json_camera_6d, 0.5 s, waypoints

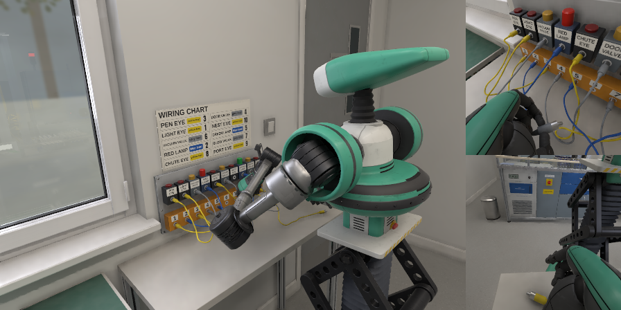R 427 224 1383, 54 75 39, 34 23 -91, 71, tips 15 -12 123, 15 104 124, 6 44 74, -10 40 66, -21 39 60. L 67 171 1172, 17 72 67, 95 -30 9, 3, tips 17 -34 107, 18 -57 108, 6 -45 63, -11 -43 56, -22 -42 51. Base. Camera 666, -5 -96 -27
{"right": {"position": [0.427, 0.224, 1.383], "rotation": [0.772, -0.622, 0.127, 0.338, 0.233, -0.912], "gripper": 0.071, "thumb": [0.015, -0.012, 0.123], "index": [0.015, 0.104, 0.124], "middle": [0.006, 0.044, 0.074], "ring": [-0.010, 0.040, 0.066], "little": [-0.021, 0.039, 0.060]}, "left": {"position": [0.067, 0.171, 1.172], "rotation": [-0.264, -0.621, 0.738, 0.950, -0.300, 0.087], "gripper": 0.003, "thumb": [0.017, -0.034, 0.107], "index": [0.018, -0.057, 0.108], "middle": [0.006, -0.045, 0.063], "ring": [-0.011, -0.043, 0.056], "little": [-0.022, -0.042, 0.051]}, "base": [0.000, 0.000, 0.000]}

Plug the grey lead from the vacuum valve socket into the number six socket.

{"right": {"position": [0.427, 0.224, 1.383], "rotation": [0.772, -0.622, 0.127, 0.338, 0.233, -0.912], "gripper": 0.071, "thumb": [0.015, -0.012, 0.123], "index": [0.015, 0.106, 0.123], "middle": [0.006, 0.044, 0.074], "ring": [-0.010, 0.040, 0.066], "little": [-0.021, 0.039, 0.060]}, "left": {"position": [0.066, 0.137, 1.206], "rotation": [-0.438, -0.637, 0.635, 0.899, -0.316, 0.303], "gripper": 0.000, "thumb": [0.018, -0.040, 0.104], "index": [0.020, -0.050, 0.104], "middle": [0.006, -0.045, 0.063], "ring": [-0.011, -0.043, 0.056], "little": [-0.022, -0.042, 0.052]}, "base": [0.000, 0.000, 0.000]}
